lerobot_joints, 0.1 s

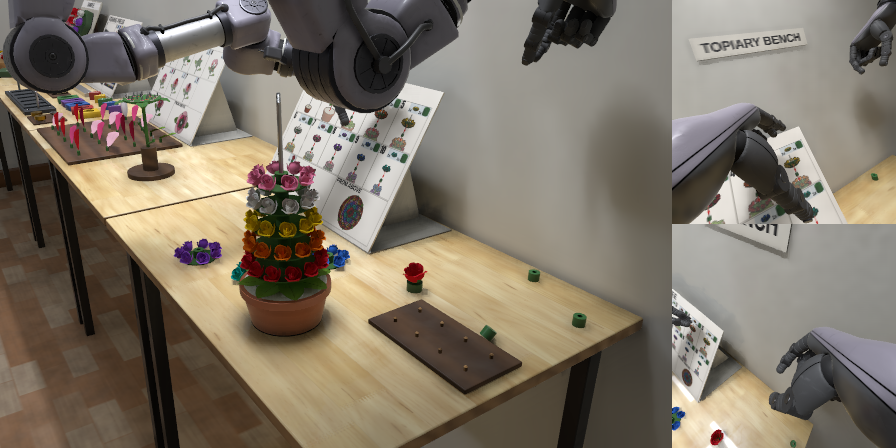R joints 22 1 109 27 -102 3, 524 -177 356, -20 31 -93, 95 31 -9, 15, tips 15 25 124, 22 68 125, 5 43 75, -11 40 66, -27 38 60. L joints -15 -7 117 43 -41 -30, 462 115 257, 45 -49 -75, -82 11 -56, 96, tips 15 12 123, 26 -105 124, 5 -106 125, -16 -106 122, -40 -102 103. Torso joints 587. Base. Camera -144 -741 468, 49 78 -39, 85 -53 0
{"right_j1.pos": 21.8, "right_j2.pos": 0.9, "right_j3.pos": 109.4, "right_j4.pos": 27.4, "right_j5.pos": -102.3, "right_j6.pos": 2.7, "right_grip.pos": 16, "right_thumb_x.pos": 15.1, "right_thumb_y.pos": 25.1, "right_thumb_z.pos": 124.2, "right_index_x.pos": 22.3, "right_index_y.pos": 68.0, "right_index_z.pos": 125.5, "right_middle_x.pos": 5.0, "right_middle_y.pos": 43.1, "right_middle_z.pos": 74.6, "right_ring_x.pos": -11.3, "right_ring_y.pos": 40.3, "right_ring_z.pos": 66.3, "right_little_x.pos": -27.1, "right_little_y.pos": 37.7, "right_little_z.pos": 59.6, "left_j1.pos": -15.4, "left_j2.pos": -7.1, "left_j3.pos": 117.2, "left_j4.pos": 43.3, "left_j5.pos": -41.1, "left_j6.pos": -29.9, "left_grip.pos": 100, "left_thumb_x.pos": 15.1, "left_thumb_y.pos": 12.0, "left_thumb_z.pos": 123.1, "left_index_x.pos": 25.9, "left_index_y.pos": -105.5, "left_index_z.pos": 124.4, "left_middle_x.pos": 5.0, "left_middle_y.pos": -106.2, "left_middle_z.pos": 125.3, "left_ring_x.pos": -16.1, "left_ring_y.pos": -106.3, "left_ring_z.pos": 121.7, "left_little_x.pos": -39.7, "left_little_y.pos": -102.1, "left_little_z.pos": 103.2, "t1.pos": 587.2, "forward.pos": 0.0, "left.pos": 0.0, "turn_left.pos": 0.0}

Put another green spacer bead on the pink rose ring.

{"right_j1.pos": 20.9, "right_j2.pos": 1.7, "right_j3.pos": 108.8, "right_j4.pos": 27.7, "right_j5.pos": -100.7, "right_j6.pos": 2.8, "right_grip.pos": 16, "right_thumb_x.pos": 14.7, "right_thumb_y.pos": 25.2, "right_thumb_z.pos": 124.6, "right_index_x.pos": 22.1, "right_index_y.pos": 67.8, "right_index_z.pos": 125.7, "right_middle_x.pos": 5.0, "right_middle_y.pos": 43.2, "right_middle_z.pos": 74.7, "right_ring_x.pos": -11.3, "right_ring_y.pos": 40.3, "right_ring_z.pos": 66.6, "right_little_x.pos": -27.1, "right_little_y.pos": 37.6, "right_little_z.pos": 59.6, "left_j1.pos": -15.4, "left_j2.pos": -7.2, "left_j3.pos": 117.3, "left_j4.pos": 43.3, "left_j5.pos": -41.1, "left_j6.pos": -29.9, "left_grip.pos": 100, "left_thumb_x.pos": 15.0, "left_thumb_y.pos": 11.9, "left_thumb_z.pos": 123.1, "left_index_x.pos": 25.9, "left_index_y.pos": -105.4, "left_index_z.pos": 124.4, "left_middle_x.pos": 5.0, "left_middle_y.pos": -106.2, "left_middle_z.pos": 125.3, "left_ring_x.pos": -16.1, "left_ring_y.pos": -106.3, "left_ring_z.pos": 121.7, "left_little_x.pos": -39.7, "left_little_y.pos": -102.0, "left_little_z.pos": 103.2, "t1.pos": 587.0, "forward.pos": 0.0, "left.pos": 0.0, "turn_left.pos": 0.0}
